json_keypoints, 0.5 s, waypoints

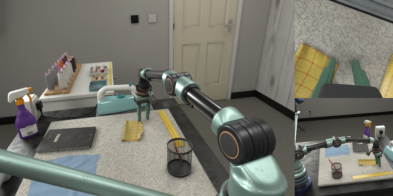R 626 121 799, 17 3 -98, 24 -97 1, 30. Camera -256 231 1293, 90 -14 -40, -17 -99 -4
{"arm": {"points": [604.8, 116.7, 917.2, 619.8, 145.0, 798.9, 631.5, 96.4, 799.3]}}

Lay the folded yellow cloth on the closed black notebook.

{"arm": {"points": [582.8, 144.0, 947.1, 603.2, 171.5, 830.1, 614.1, 129.8, 830.2]}}
